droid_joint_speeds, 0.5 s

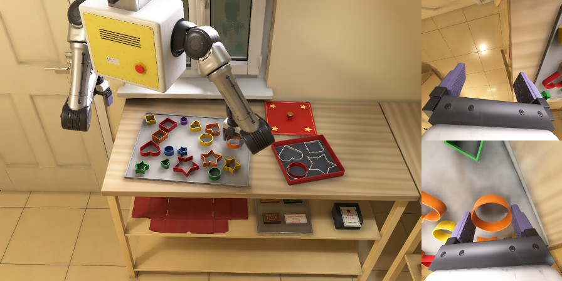R joints -21 43 -27 113 25 -73 44, 213 -309 42, 0 0 -100, -12 -99 0, 70. L joints -42 -9 25 138 10 -96 -24, 111 324 148, 0 0 -100, 0 -100 0, 94. Torso joints 653. Base. Camera -1067 -747 1319, 66 29 -69, 40 -92 0

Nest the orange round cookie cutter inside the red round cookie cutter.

[-0.23, 0.30, 0.26, 0.21, 0.23, 0.06, 0.06, 0.29, 0.00, 0.00, 0.00, 0.00, 0.00, 0.00, 0.00, 0.00, 0.000, 0.000, 0.000, 0.000]
